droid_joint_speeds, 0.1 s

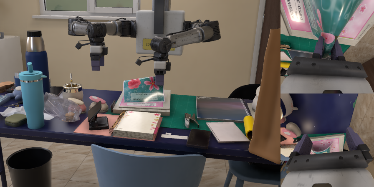R joints 96 37 -92 82 95 -92 -52, 610 -232 920, 0 0 -100, -99 -11 0, 94. L joints 97 14 -104 64 101 -82 144, 648 79 868, 0 0 -100, -99 -11 0, 23. Torso joints 189. Camera 1995 238 1244, -94 -17 -31, -19 98 1

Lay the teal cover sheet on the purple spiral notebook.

[0.00, 0.00, 0.00, 0.00, 0.00, 0.00, 0.00, 0.00, 0.12, 0.00, 0.09, -0.02, 0.05, -0.16, -0.01, 0.76, 0.000]
